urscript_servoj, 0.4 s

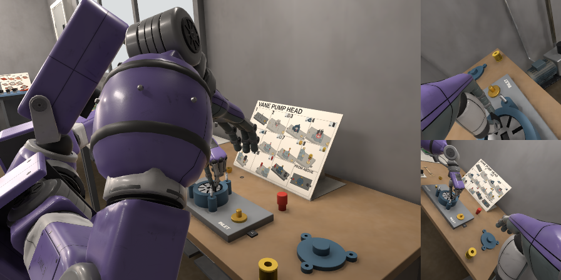R joints 149 85 -59 122 -66 101 -158, 331 -300 324, 0 -1 -100, 91 42 -1, 96, tips 16 -32 111, 21 125 112, 4 125 113, -13 126 109. L joints 132 45 -100 96 121 -55 -41, 522 77 101, 1 -4 -100, -12 99 -4, 6, tips 15 -32 124, 16 -60 125, 6 -45 63, -10 -43 56. Torso joints 355. Base. Camera 104 -717 517, 44 85 -30, 87 -48 -7
servoj([2.5938, 1.4894, -1.0235, 2.1316, -1.1489, 1.7690, -2.7624]) # right
rq_move(0) # right
set_thumb([0.016, -0.032, 0.111]) # right
set_index([0.021, 0.125, 0.112]) # right
set_middle([0.004, 0.125, 0.113]) # right
set_ring([-0.013, 0.126, 0.109]) # right
servoj([2.2980, 0.7825, -1.7373, 1.6745, 2.1194, -0.9635, -0.7236]) # left
rq_move(239) # left
set_thumb([0.015, -0.032, 0.124]) # left
set_index([0.016, -0.060, 0.125]) # left
set_middle([0.006, -0.045, 0.063]) # left
set_ring([-0.010, -0.043, 0.056]) # left
set_torso([0.355])
set_base([0.000, 0.000, 0.0000])

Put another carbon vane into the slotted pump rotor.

set_thumb([0.015, -0.032, 0.111]) # right
set_index([0.021, 0.125, 0.111]) # right
set_middle([0.004, 0.126, 0.113]) # right
servoj([2.2791, 0.7828, -1.7385, 1.6719, 2.1099, -0.9530, -0.7322]) # left
rq_move(255) # left
set_thumb([0.016, -0.046, 0.120]) # left
set_index([0.018, -0.047, 0.121]) # left
set_ring([-0.010, -0.042, 0.056]) # left
